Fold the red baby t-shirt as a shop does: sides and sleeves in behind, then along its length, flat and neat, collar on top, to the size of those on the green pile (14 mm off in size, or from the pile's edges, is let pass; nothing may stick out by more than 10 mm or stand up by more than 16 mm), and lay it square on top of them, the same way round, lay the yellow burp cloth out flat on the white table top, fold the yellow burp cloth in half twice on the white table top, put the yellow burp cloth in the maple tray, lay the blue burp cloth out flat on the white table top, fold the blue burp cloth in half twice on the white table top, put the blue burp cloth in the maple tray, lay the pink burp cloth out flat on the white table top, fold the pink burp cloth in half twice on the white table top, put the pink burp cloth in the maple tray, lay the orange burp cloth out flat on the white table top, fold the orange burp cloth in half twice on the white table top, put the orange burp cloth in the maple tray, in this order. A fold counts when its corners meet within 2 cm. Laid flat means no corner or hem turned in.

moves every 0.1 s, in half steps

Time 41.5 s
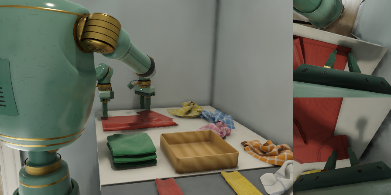C513 R499599596504600503430500572035e496531523 L449599567500600499478501598034e378557566

hold
hold
R500500500
hold
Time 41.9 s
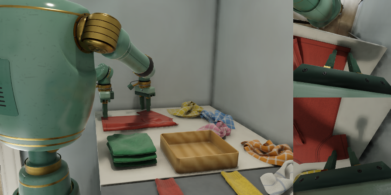C513 R499600596505600504430500572035e496531523 L449600568500600500478500598034e378557566

hold
R498502499 L500500500
R500510497 L500510503
R503518497 L500520503
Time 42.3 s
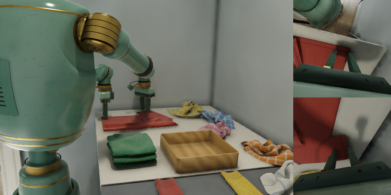C513 R499600596505600504430500572035e495531523 L449600568500600500478500598034e378558566

R501516498 L499516502
R501508498 L500508500
R500506497 L500506500
L500506500
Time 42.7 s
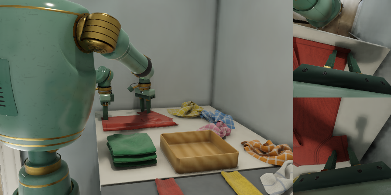C513 R499603596504600504430500572035e494531523 L449603568500600500478500598034e377558565

hold
hold
R501504498 L500504500
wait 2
L500502500
hold
R500504497498500499495 L500504500502500501495
L500504497
R504504495500500500490 L500504497500500500496
